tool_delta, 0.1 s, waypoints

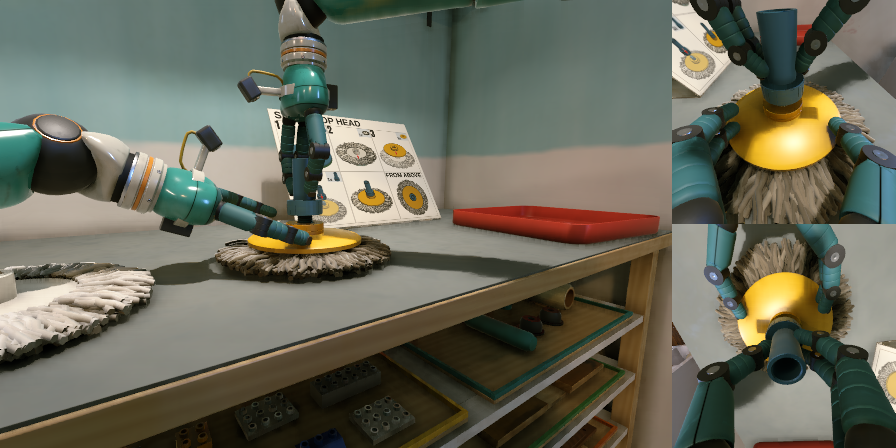R -42 9 444, 0 100 0, -44 0 90, 20, tips 0 -19 144, 12 18 146, -12 18 146. L -75 63 423, 78 36 52, 52 9 -85, 100, tips 0 59 146, 12 -57 147, -12 -58 147. Base. Camera 110, 0 14 99, 100 0 0

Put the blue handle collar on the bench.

R500500500500500458486t500526487i500478491m500477490 L488500503500498501497t500497501i500500500m500501501
